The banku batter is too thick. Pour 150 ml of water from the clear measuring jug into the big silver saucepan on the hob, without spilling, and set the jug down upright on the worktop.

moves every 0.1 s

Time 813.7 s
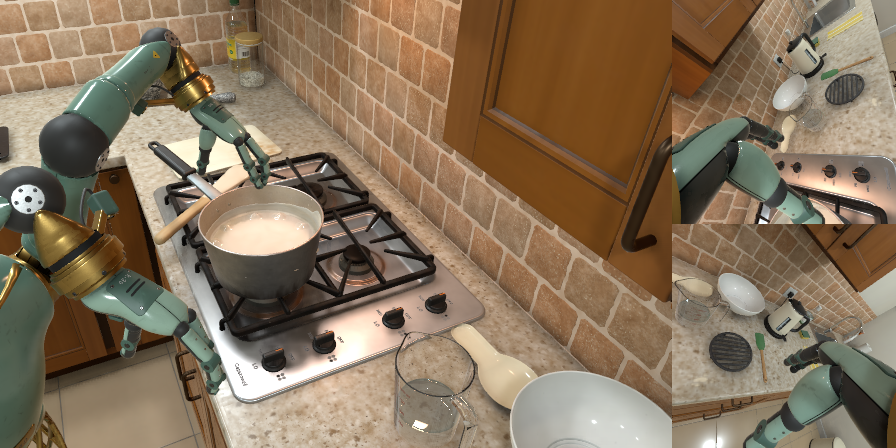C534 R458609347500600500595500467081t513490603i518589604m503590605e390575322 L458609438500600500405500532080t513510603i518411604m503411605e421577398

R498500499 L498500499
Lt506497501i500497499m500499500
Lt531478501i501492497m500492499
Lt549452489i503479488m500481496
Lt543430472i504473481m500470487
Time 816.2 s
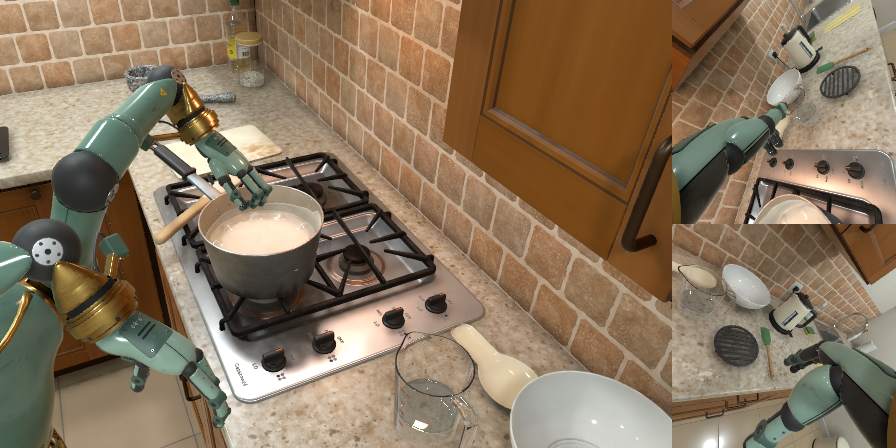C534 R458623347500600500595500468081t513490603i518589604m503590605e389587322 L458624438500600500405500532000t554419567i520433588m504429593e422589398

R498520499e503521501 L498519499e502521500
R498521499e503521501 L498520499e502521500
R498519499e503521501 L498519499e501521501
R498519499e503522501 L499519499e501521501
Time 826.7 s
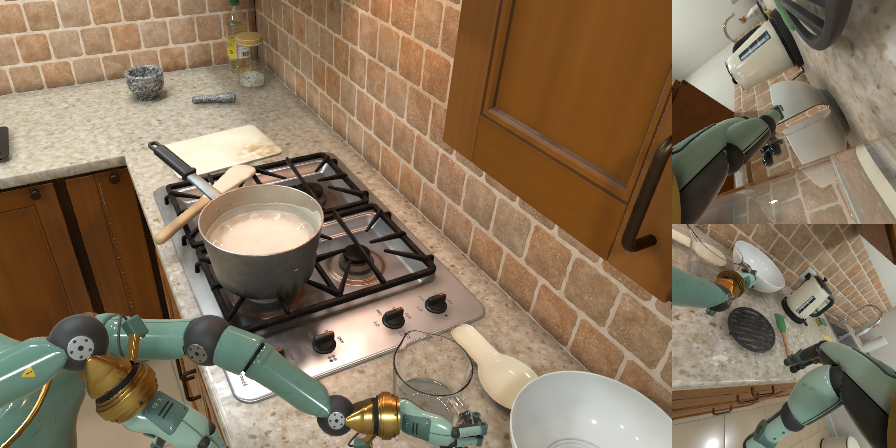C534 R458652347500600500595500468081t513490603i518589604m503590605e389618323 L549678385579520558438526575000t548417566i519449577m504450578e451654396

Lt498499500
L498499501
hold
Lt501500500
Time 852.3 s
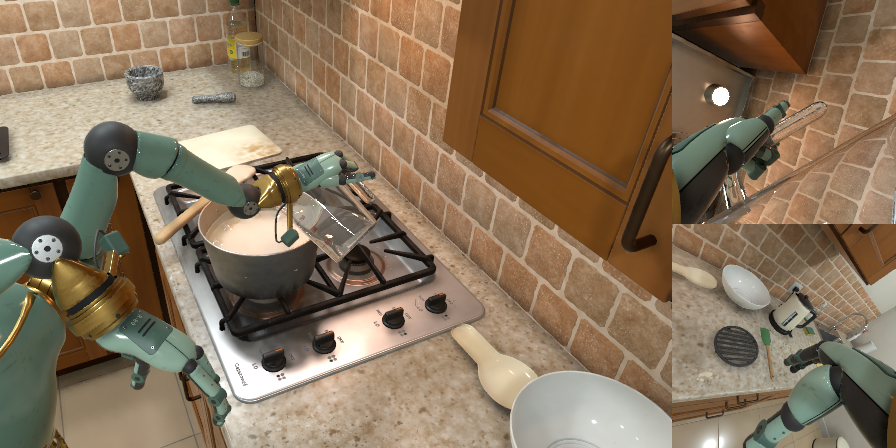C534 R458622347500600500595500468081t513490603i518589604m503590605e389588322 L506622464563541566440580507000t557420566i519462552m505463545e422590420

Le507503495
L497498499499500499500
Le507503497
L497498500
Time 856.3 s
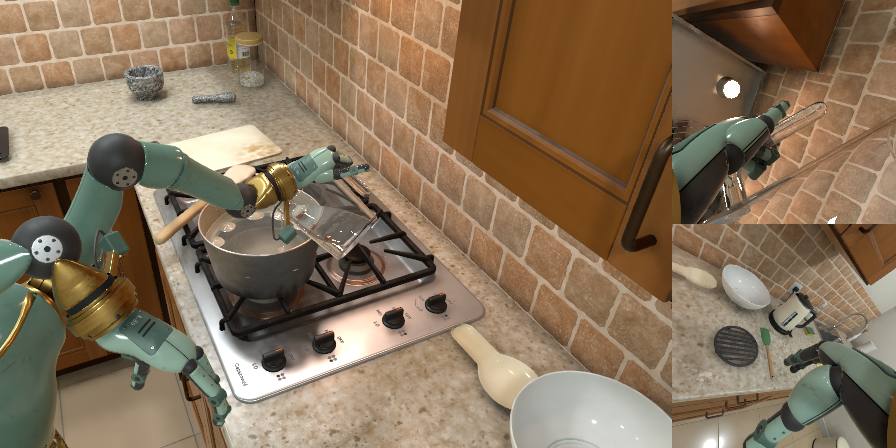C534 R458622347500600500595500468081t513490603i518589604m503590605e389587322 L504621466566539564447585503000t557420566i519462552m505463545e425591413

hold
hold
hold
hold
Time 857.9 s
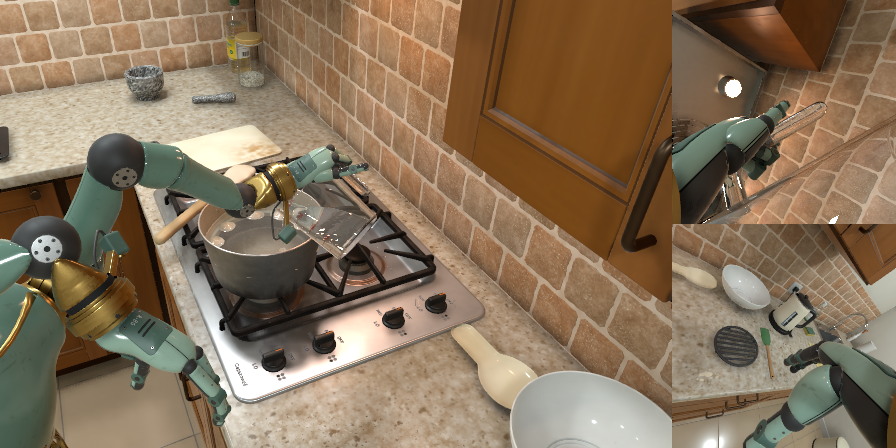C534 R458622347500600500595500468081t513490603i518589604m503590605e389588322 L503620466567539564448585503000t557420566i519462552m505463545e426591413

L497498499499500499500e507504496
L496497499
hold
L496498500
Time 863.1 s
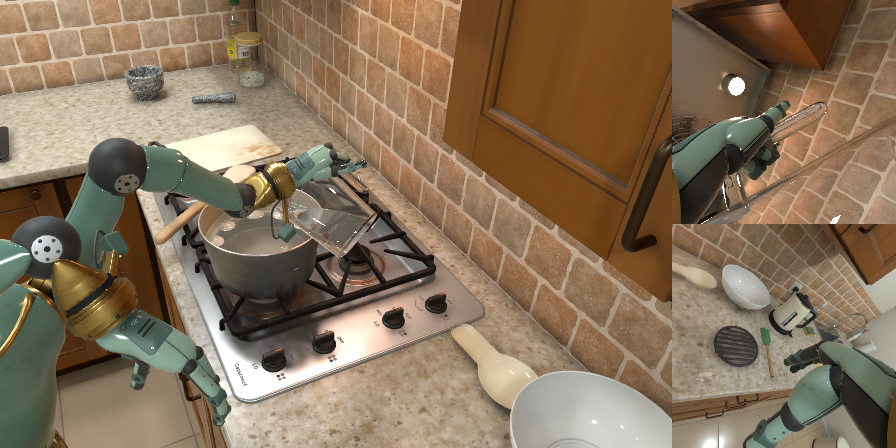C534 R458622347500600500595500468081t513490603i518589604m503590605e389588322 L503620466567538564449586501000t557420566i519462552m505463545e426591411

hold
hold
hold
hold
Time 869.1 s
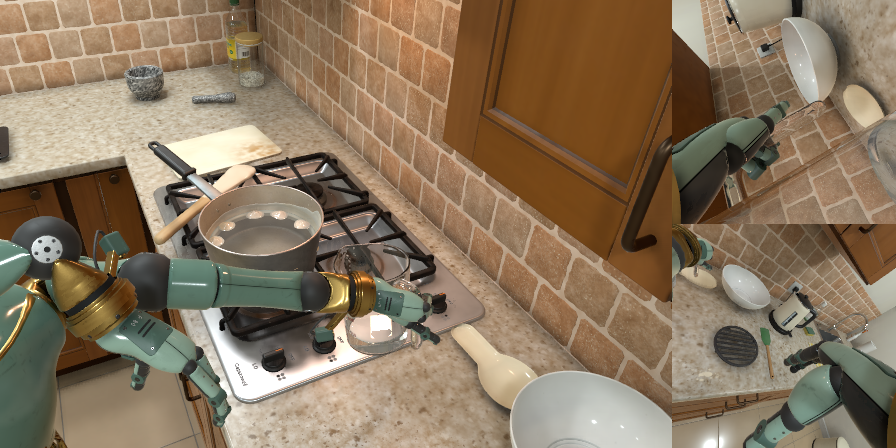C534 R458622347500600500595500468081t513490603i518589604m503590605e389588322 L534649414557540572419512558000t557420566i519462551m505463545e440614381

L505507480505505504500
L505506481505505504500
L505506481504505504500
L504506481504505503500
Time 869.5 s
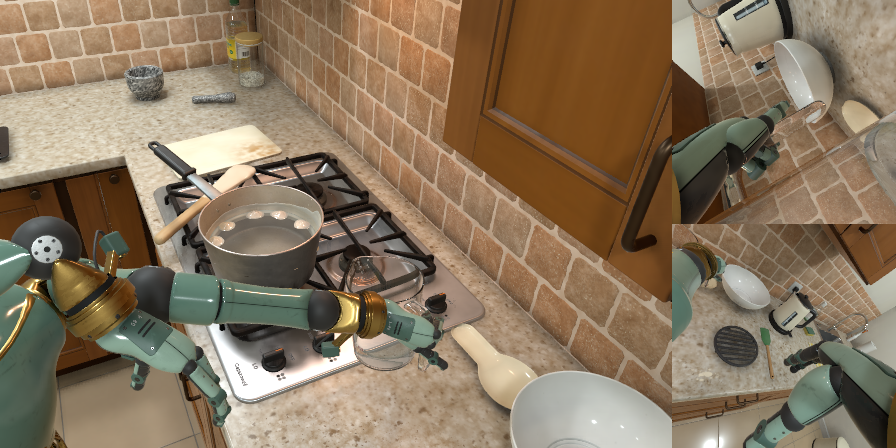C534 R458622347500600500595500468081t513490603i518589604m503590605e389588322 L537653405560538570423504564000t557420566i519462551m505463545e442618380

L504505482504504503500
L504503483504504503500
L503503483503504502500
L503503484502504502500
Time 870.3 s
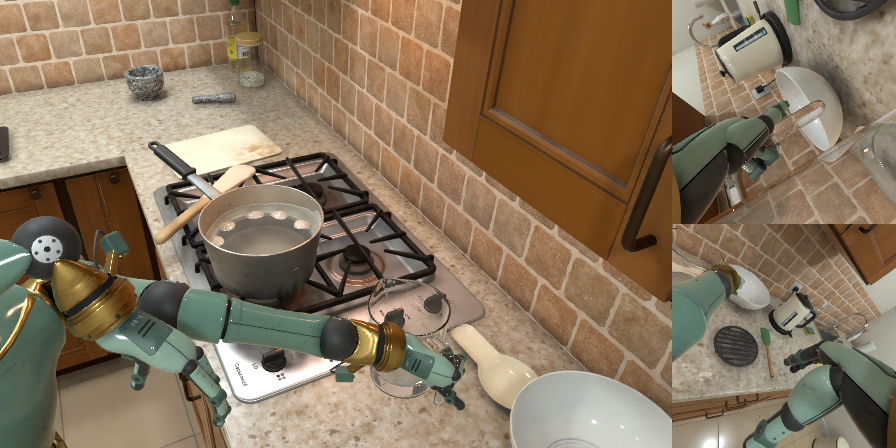C534 R458622347500600500595500468081t513490603i518589604m503590605e389588322 L544655391567536565431497572000t556420566i519462551m505463545e445624381

L501500488500503501500
L501499489500503500500
L500498491501502500500
L498499492501502501500
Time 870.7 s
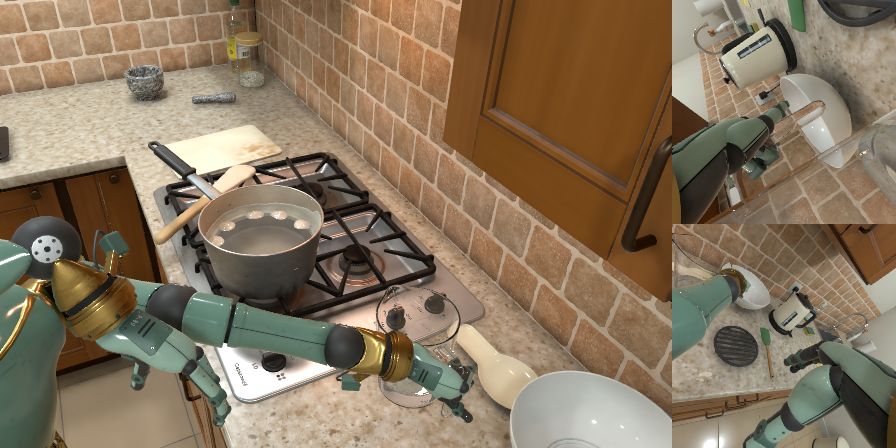C534 R458622347500600500595500468081t513490603i518589604m503590605e389588322 L546656386569536563433497575000t556420566i519462551m505463545e446626382

L497499494501502501500
L497499495
L496500496
hold
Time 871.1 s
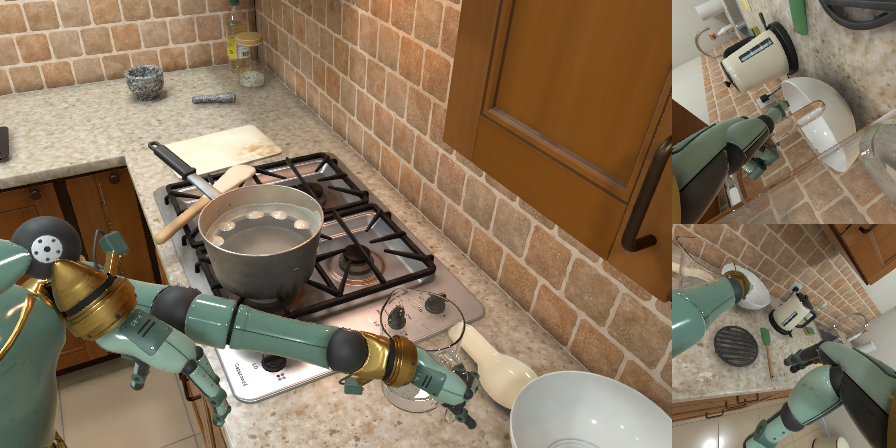C534 R458622347500600500595500468081t513490603i518589604m503590605e389588322 L547656384570536562435496576000t556420566i519462551m505463545e447628383

hold
L495499499
hold
hold
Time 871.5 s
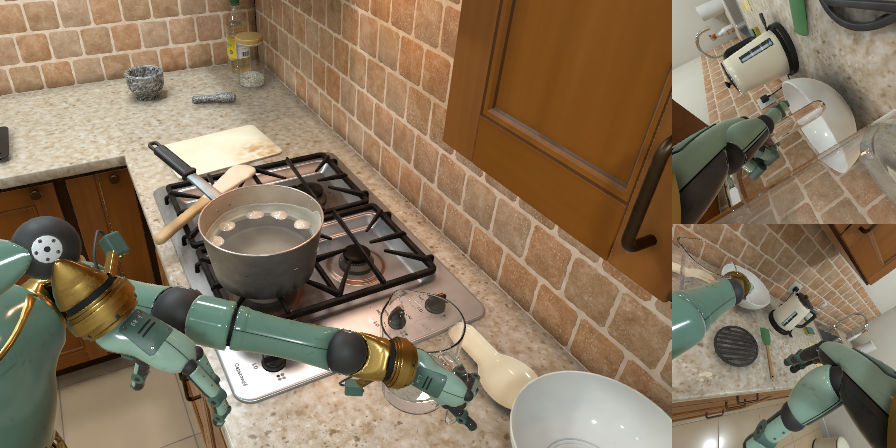C534 R458622347500600500595500468081t513490603i518589604m503590605e389588322 L547656384570536562435496576000t556420566i519462551m505463545e447628383

hold
hold
R497502499 L495501500
R497509499e505511500 L495507500e502513503
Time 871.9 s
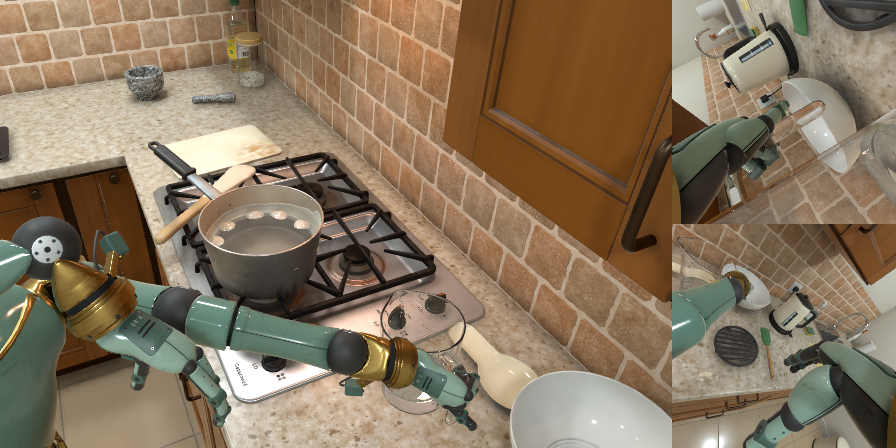C534 R458622347500600500595500468081t513490603i518589604m503590605e389587322 L547656384570536562435496576000t556420566i519462551m505463545e447628383

R498517499e506520500 L494516500e502521502
R498523499e505524500 L495523500e502526502
R498525499e504522500 L496524500e503527503
R498522499e504521500 L495522500e503525503
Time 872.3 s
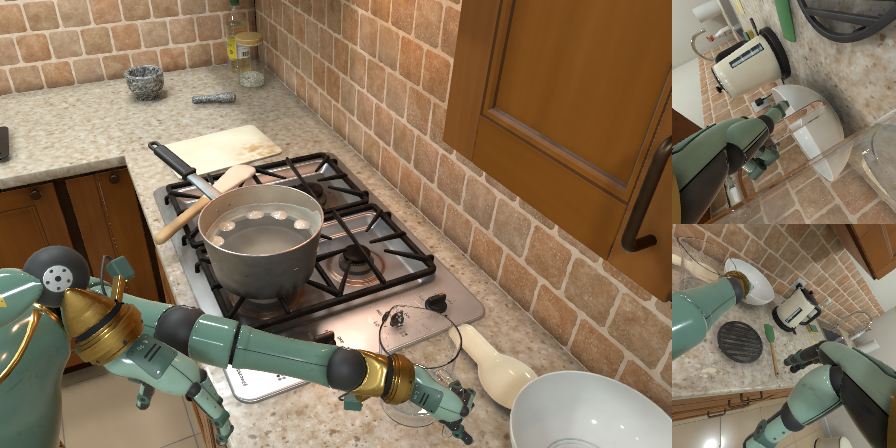C534 R458631347500600500595500468081t513490603i518589604m503590605e389595322 L547665384570536562435496576000t556420566i519462551m505463545e447637383

R498519499e505521500 L495518500e502523503
R497518499e505521500 L495516499e503522504
R497514499e505522501 L494512499e503520505
Re506516502 L495505500e502513505
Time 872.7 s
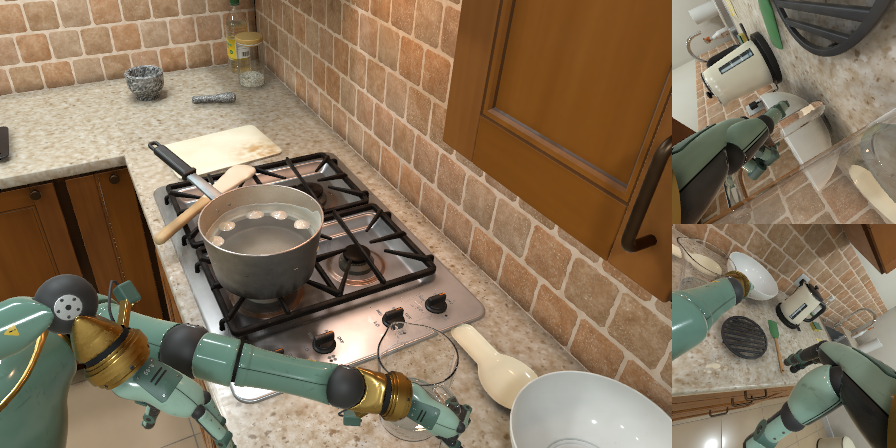C534 R458639347500600500595500468081t513490603i518589604m503590605e389604322 L547673384570536562435496576000t556420566i519462551m505463545e447645383

hold
hold
hold
hold
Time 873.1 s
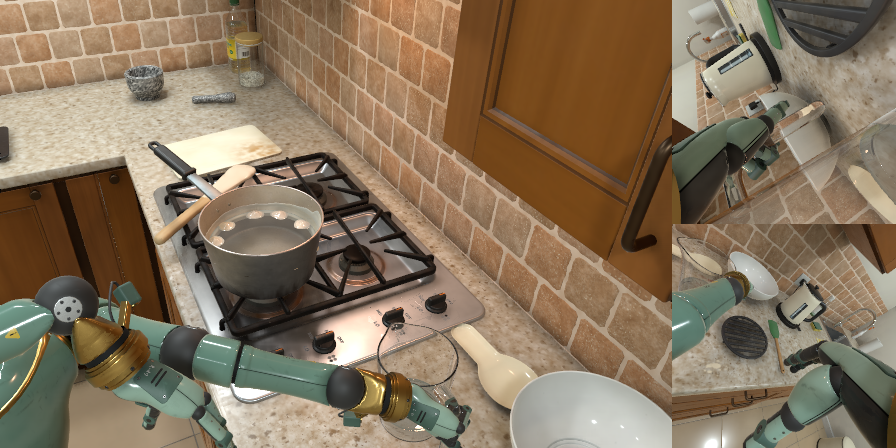C534 R458639347500600500595500468081t513490603i518589604m503590605e389605323 L547673384570536562435496576000t556420566i519462551m505463545e447646383

R498500499 L495499500
R498495499e505497500 L495494500e502498503
R498487499e505489500 L495485500e502490503
R497479499e505483500 L495477500e503483504
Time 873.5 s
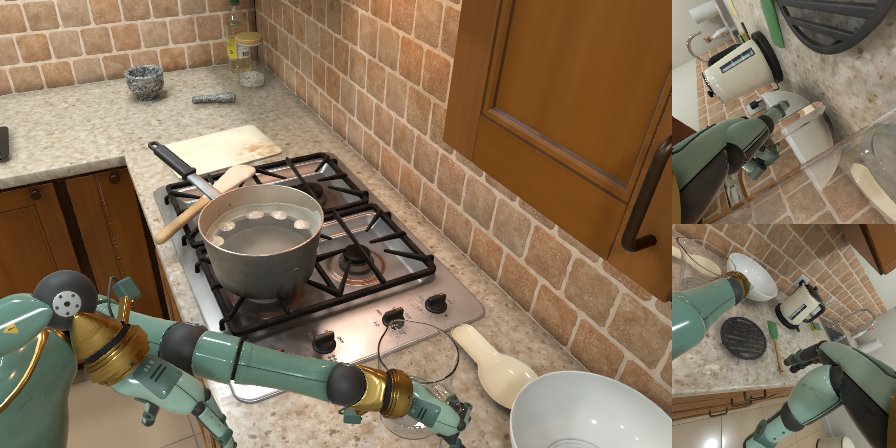C534 R458636347500600500595500468081t513490603i518589604m503590605e389602322 L547670384570536562435496576000t556420566i519462551m505463545e447643383

R497475499e505481501 L495473500e503481505
R497474499e506481502 L495473500e503481504
R498477499e506481501 L495477500e503482504
R498481499e505481500 L495480501e503483503
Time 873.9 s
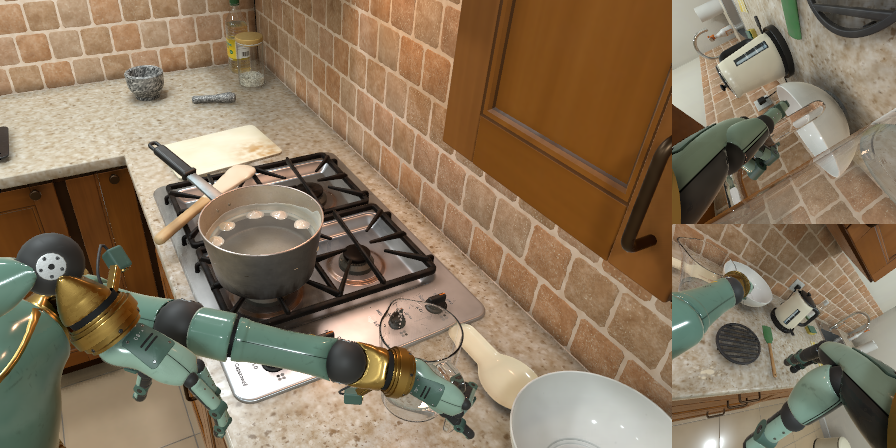C534 R458625347500600500595500468081t513490603i518589604m503590605e389593323 L547659384570536562435496576000t556420566i519462551m505463545e447632383

R498487499e504482499 L495486500e503487502
R498494499 L495494500
L495498500
hold
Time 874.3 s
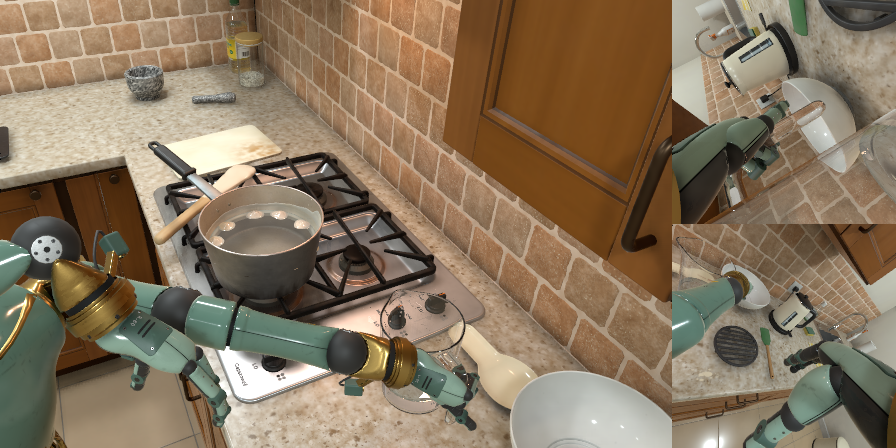C534 R458622347500600500595500467081t513490603i518589604m503590605e389588322 L547656384570536562435496576000t556420566i519462551m505463545e447628383

hold
hold
hold
L494499501
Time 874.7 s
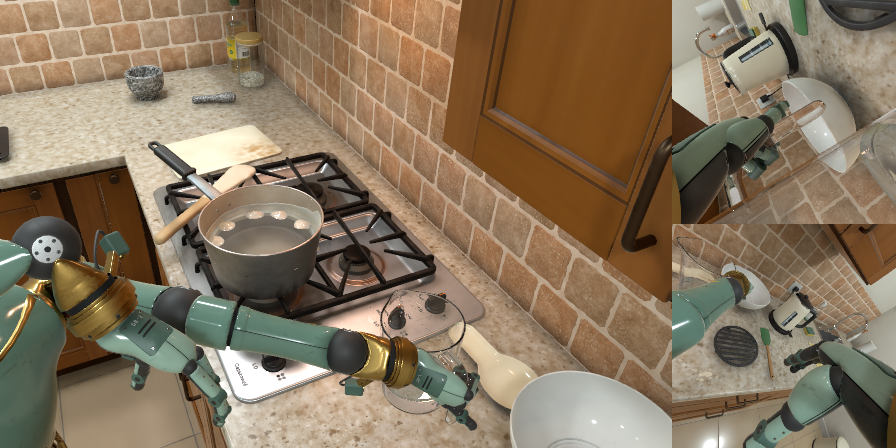C534 R458622347500600500595500468081t513490603i518589604m503590605e389588323 L547656384570536562435496576000t556420566i519462551m505463545e447628383

L494499503
L494498504501499501500
L493499506
L492499507501498501500
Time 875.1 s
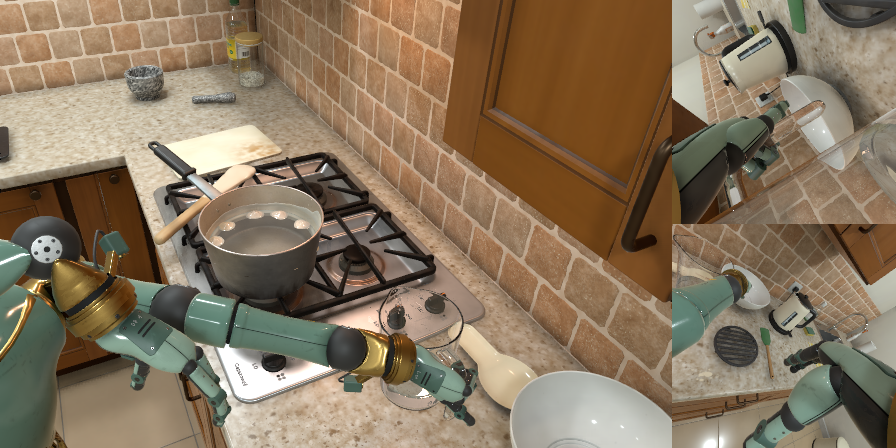C534 R458622347500600500595500468081t513490603i518589604m503590605e389588322 L546656386569536563434496575000t556420566i519462551m505463545e447627383

L491500508
L491499509501498500500
L490499511501497500500
L490498511500497501500
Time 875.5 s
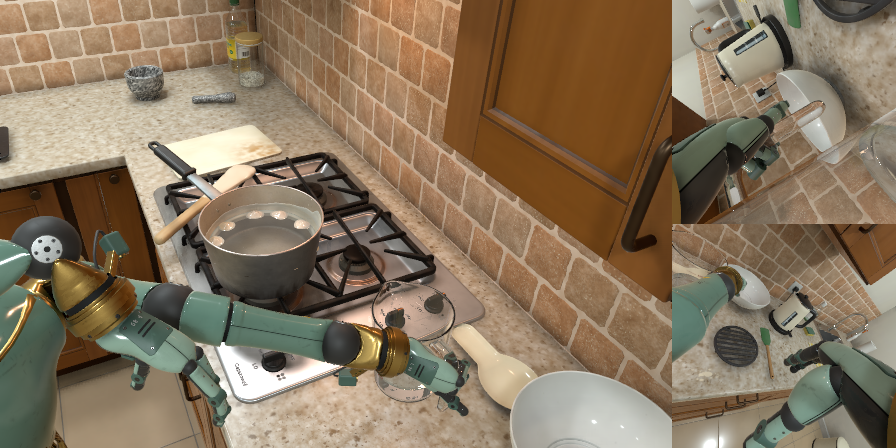C534 R458622347500600500595500468081t513490603i518589604m503590605e389588322 L544656390567535565432496573000t556420566i519462551m505463545e445625381

L490497512500497501500
L490498514500496501500
L490497515499496500500
L490496516499496499500
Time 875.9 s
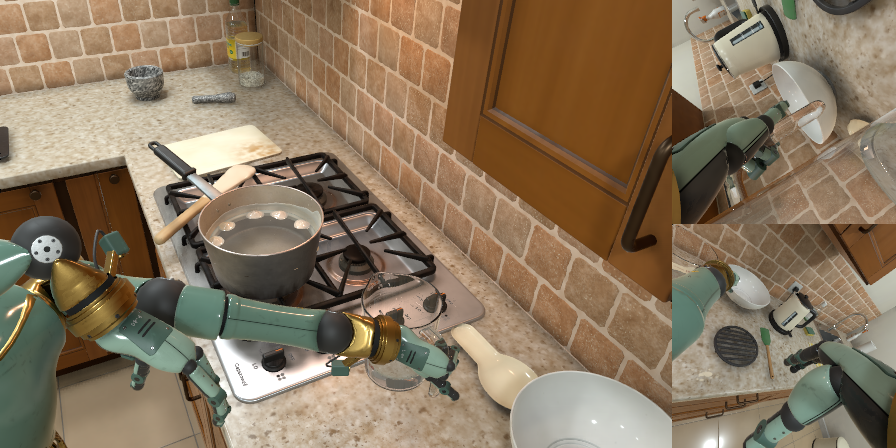C534 R458622347500600500595500468081t513490603i518589604m503590605e389588323 L541655397564536568428497569000t556420566i519462551m505463545e443621380

L491495516498496499500
L491494516498496499500
L490493518497496499500
L490492518497496499500
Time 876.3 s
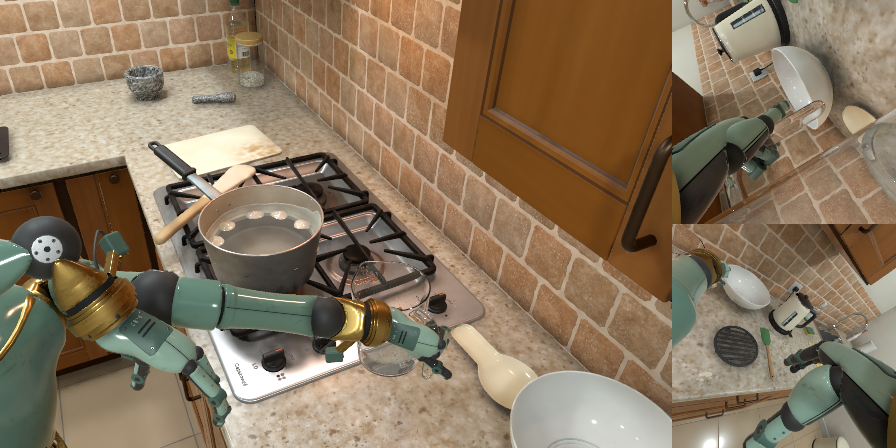C534 R458622347500600500595500468081t513490603i518589604m503590605e389588322 L538653404561537570424502565000t556420566i519462551m505463545e442618381

L490492517497495498500
L490492517496495497500
L489491517496495497500
L489491518496495497500
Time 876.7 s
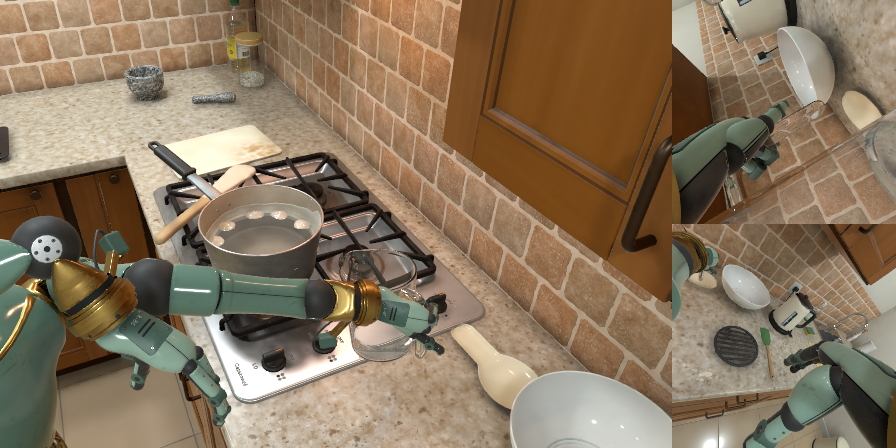C534 R458622347500600500595500468081t513490603i518589604m503590605e389588322 L535650412558539571420510559000t556420566i519462551m505463545e441615381

L489490519495496497500
L489489520495495497500
L488489521495495496500
L488489521495495496500
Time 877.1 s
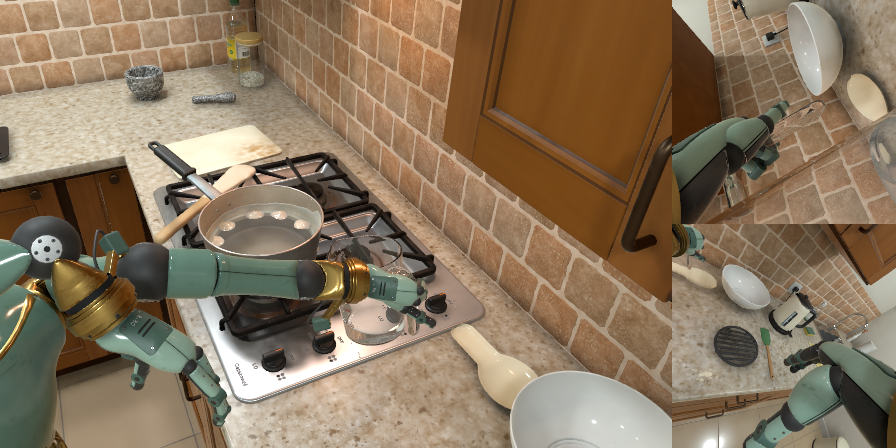C534 R458622347500600500595500468081t513490603i518589604m503590605e389588322 L531646421556541572417520553000t556420566i519462551m505463545e439611384

L489489521495495496500
L489488520495495496500
L488488521496495496500
L488488521496496495500
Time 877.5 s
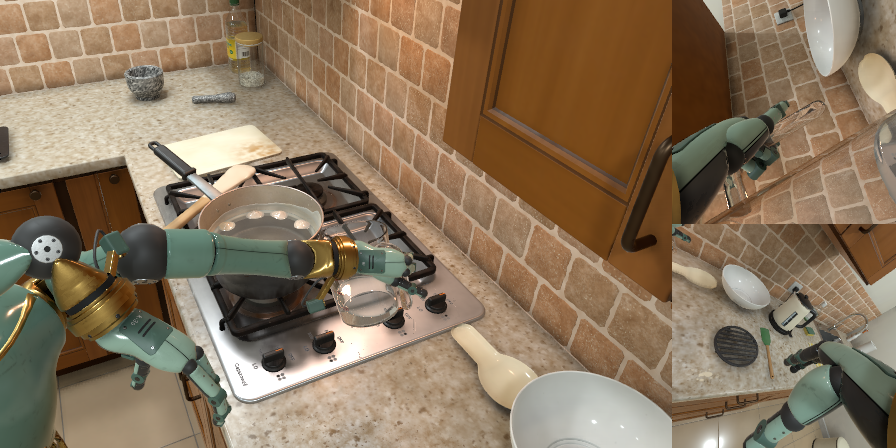C534 R458622347500600500595500468081t513490603i518589604m503590605e389588322 L527642431554543573416530545000t556420566i519462551m505463545e438607387

L489488520495496495500
L489488519495495495500
L488489519495495496500
L488489519496496496500
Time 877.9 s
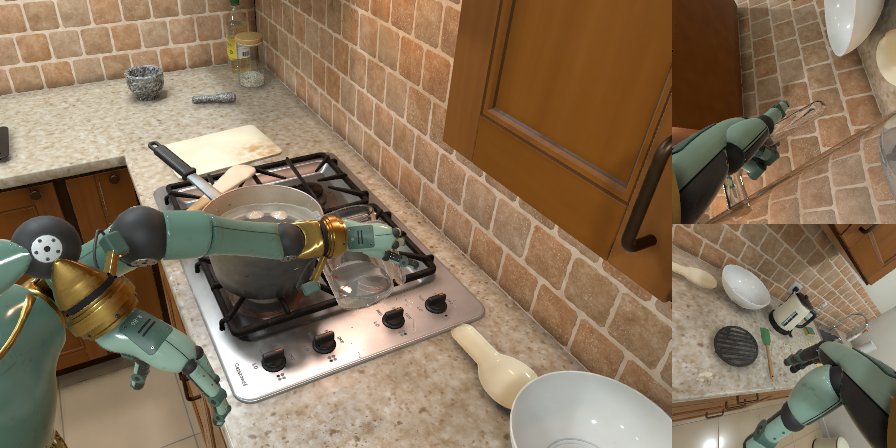C534 R458622347500600500595500468081t513490603i518589604m503590605e389588322 L523637440553544573416540537000t556420566i519462551m505463545e437603392

L488489519496496495500
L489489518496496495500
L488490517496496496500
L488490516496497496500
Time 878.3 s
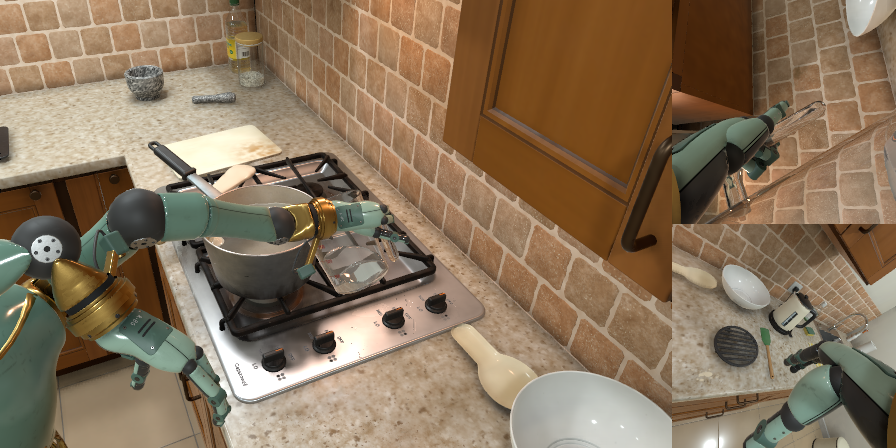C534 R458622347500600500595500468081t513490603i518589604m503590605e389588322 L519633448552545573418549529000t557420566i519462551m505463545e435600396

L489491515497497496500
L490491514497497496500
L490492512497497496500
L491493510497497497500
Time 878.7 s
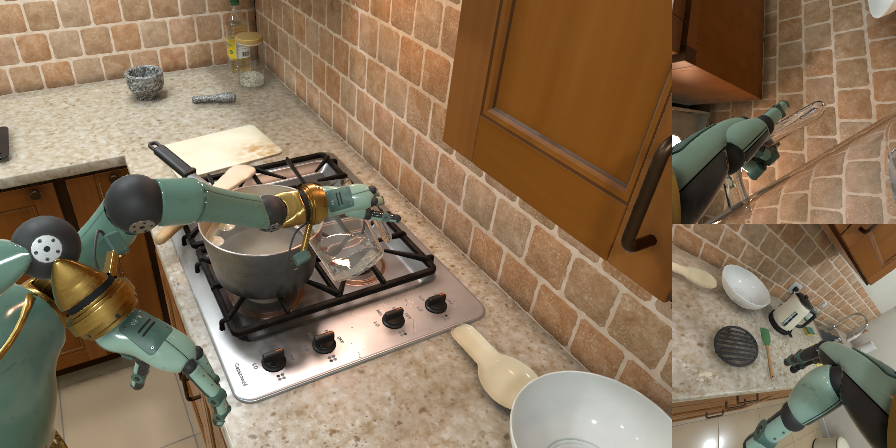C534 R458622347500600500595500468081t513490603i518589604m503590605e389588322 L515630455552545573420556523000t557420566i519462551m505463545e434597400

L491494509498498497500
L492494509498498497500
L493495507498498498500
L494496505
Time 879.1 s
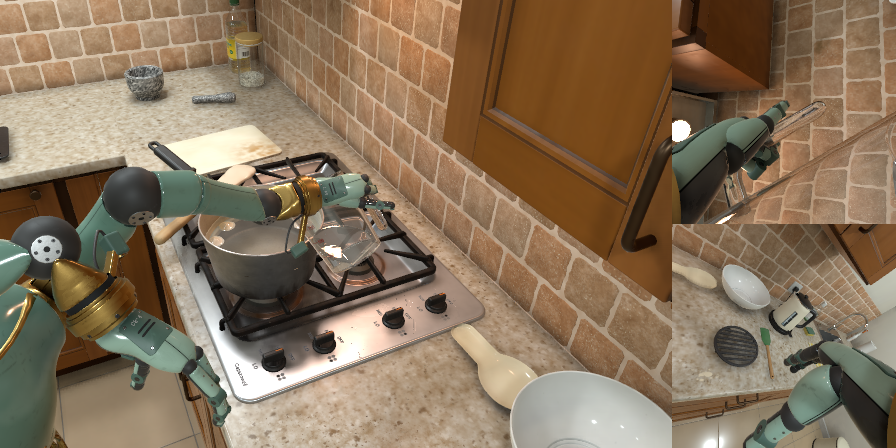C534 R458622347500600500595500468081t513490603i518589604m503590605e389588322 L513628459552545573422560519000t557420566i519462551m505463545e433596402

L495497504499499499500
L496497503
hold
hold
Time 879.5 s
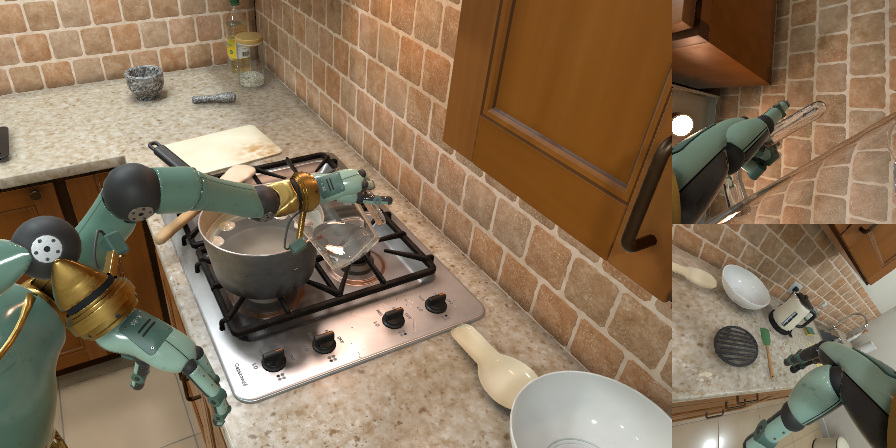C534 R458622347500600500595500468081t513490603i518589604m503590605e389588322 L512627461552545573423561517000t557420566i519462551m505463545e432596403

hold
L497498499
L497497499499500499500
L497497499499500498500
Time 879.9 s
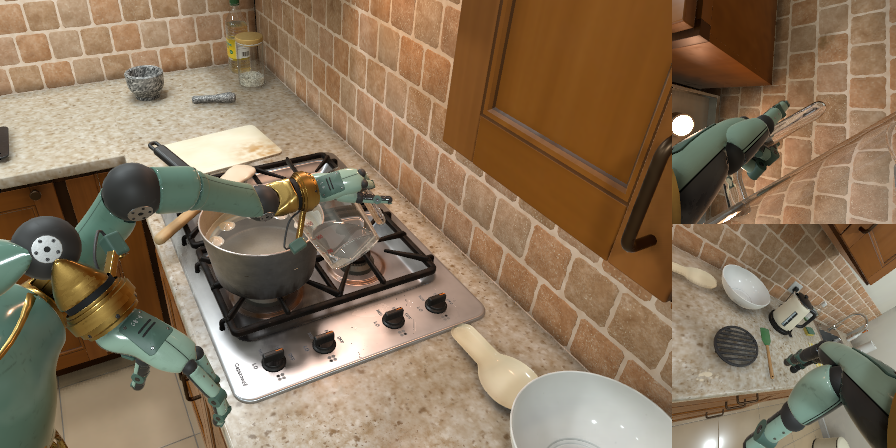C534 R458622347500600500595500468081t513490603i518589604m503590605e389588322 L512627461552545573423562517000t557420566i519462551m505463545e432595403

L496497500498500498500
L495496501497500497500
L494495501497500496500
L494495500497500496500
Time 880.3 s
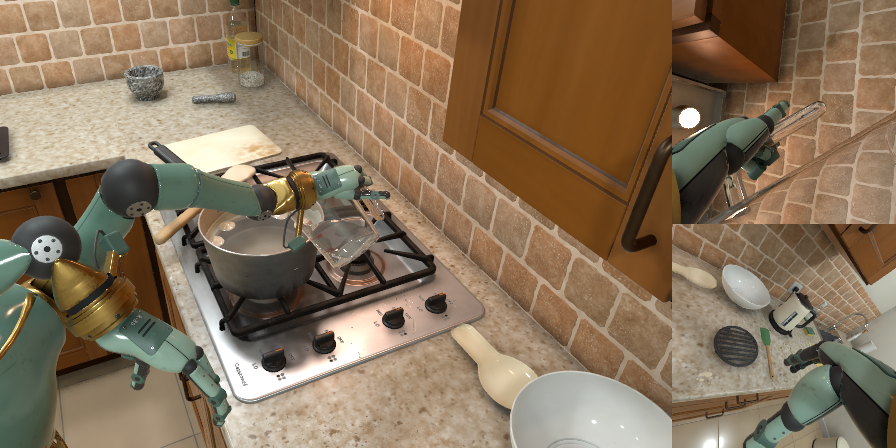C534 R458622347500600500595500468081t513490603i518589604m503590605e389588322 L511626462555545571426566515000t557420566i519462551m505463545e431595404

L495495500497500496500
L495495500498500496500
L495495501498500497500
L494496501497500497500
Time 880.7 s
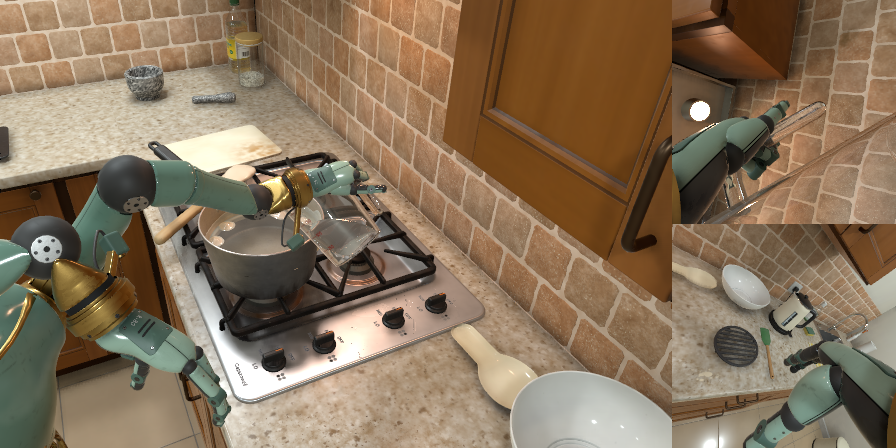C534 R458622347500600500595500468081t513490603i518589604m503590605e389588322 L509624462557544569431571513000t557420566i519462551m505463545e430594406

L494496501497500496500
L494496501498499496500
L494496501498499497500
L494496500498500497500
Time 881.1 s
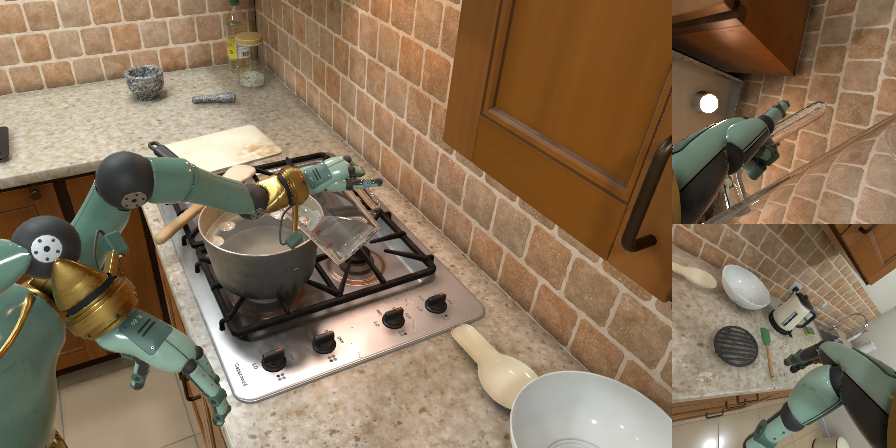C534 R458622347500600500595500468081t513490603i518589604m503590605e389588322 L508623463559543568435575510000t557420566i519462551m505463545e429593406

L494496501498500497500
L495496501498500497500
L495497501497500497500
L495497501497500497500
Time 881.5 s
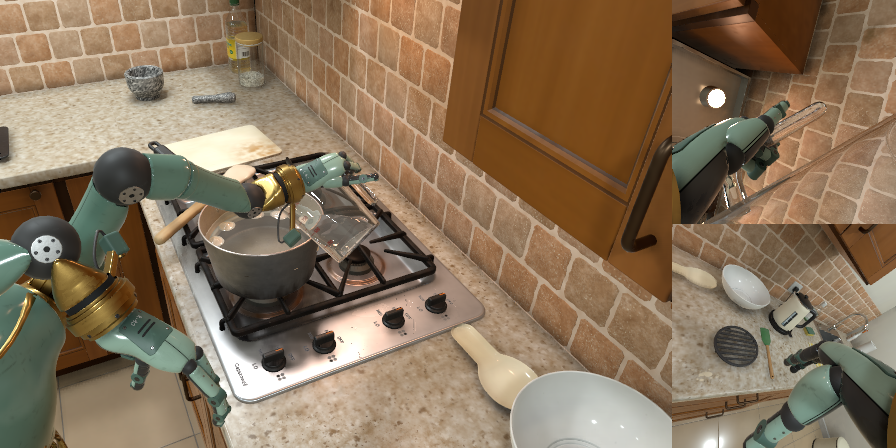C534 R458622347500600500595500468081t513490603i518589604m503590605e389588322 L507622464562542567439579507000t557420566i519462551m505463545e429593408

L494497501498500497500
L494496501498500497500
L495496501498500497500
L495497501498500498500
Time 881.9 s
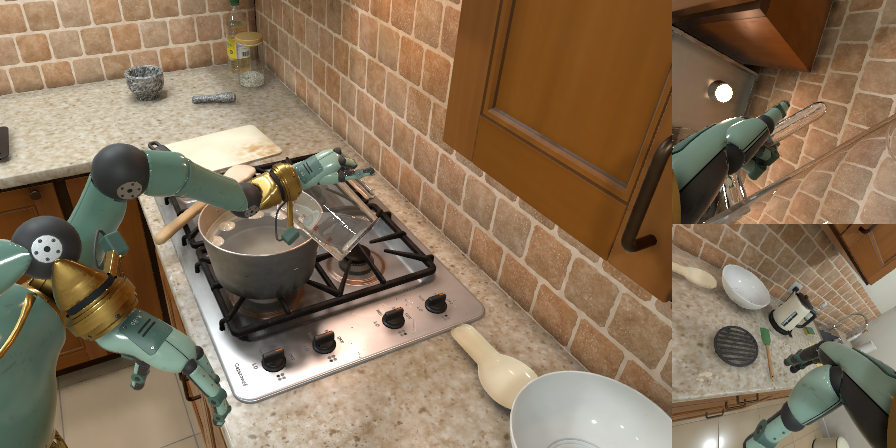C534 R458622347500600500595500468081t513490603i518589604m503590605e389588322 L505621465564541566443582505000t557420566i519462551m505463545e428592409

L495498501498500498500
L496498500499500498500
L496498499499500498500
L496498499498500498500
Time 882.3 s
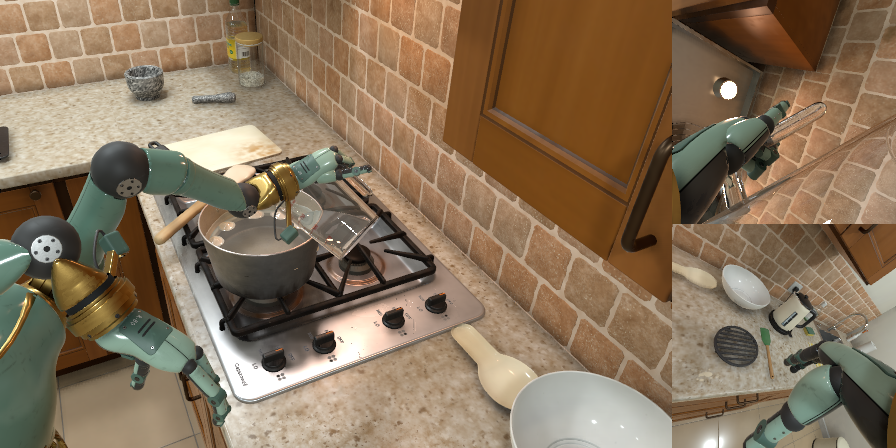C534 R458622347500600500595500468081t513490603i518589604m503590605e389588322 L504621466565540565445584503000t557420566i519462551m505463545e427592410

L496497500
L496497500499500499500
hold
L497498500
